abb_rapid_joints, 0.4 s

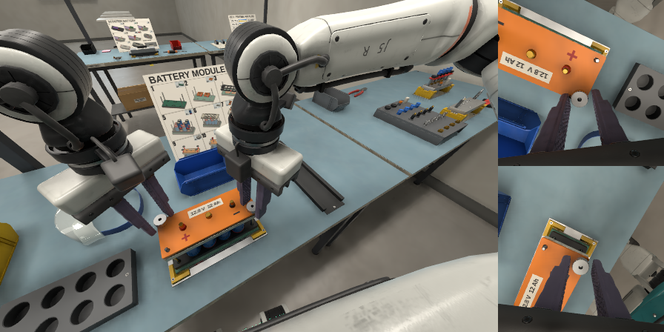R joints 118 31 -97 122 -66 83 -31, 325 -83 122, 0 1 -100, -87 -49 0, 33. L joints 123 34 -106 120 -65 79 125, 348 106 120, 1 -1 -100, -70 71 -1, 33. Torso joints 305. Base. Camera 148 -23 426, 68 -20 -71, -28 -96 0
T_ROB_R: MoveAbsJ [117.5,30.8,-97.5,121.8,-66.3,83.5,-31.3], vmax, fine, tool0;
T_ROB_R: g_MoveTo 32.8;
T_ROB_L: MoveAbsJ [123.5,33.6,-106.3,120.0,-64.6,79.3,124.6], vmax, fine, tool0;
T_ROB_L: g_MoveTo 33.5;
Set_torso [305.1];
Set_base [0.0,0.0,0.0];

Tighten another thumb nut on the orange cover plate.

T_ROB_R: MoveAbsJ [114.5,30.8,-94.3,121.6,-67.7,86.0,-60.3], vmax, fine, tool0;
T_ROB_R: g_MoveTo 11.7;
T_ROB_L: MoveAbsJ [127.7,32.1,-110.9,119.6,-61.9,76.0,152.8], vmax, fine, tool0;
T_ROB_L: g_MoveTo 12.5;
